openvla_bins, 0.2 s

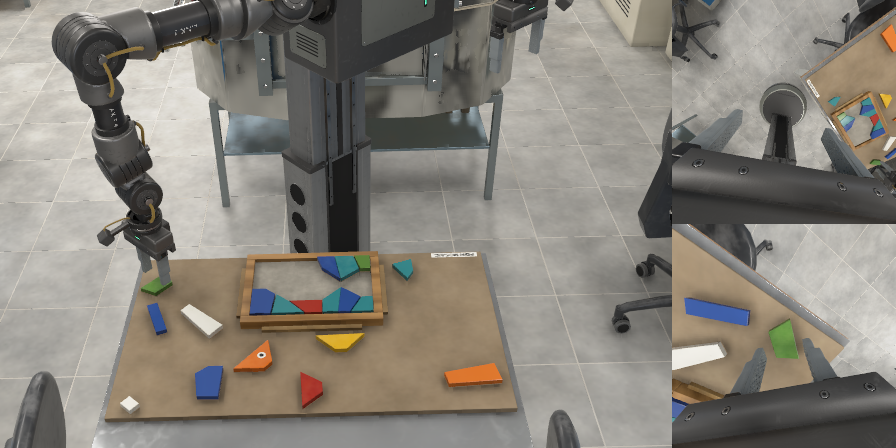R -376 100 1711, 2 79 61, -74 -40 54, 51. L 354 -332 1621, 2 79 61, -75 42 -51, 110. Base. Camera 1172, -2 -79 -61

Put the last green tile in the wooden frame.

128 130 130 128 128 128 119 128 128 128 128 128 128 255 128 128 128
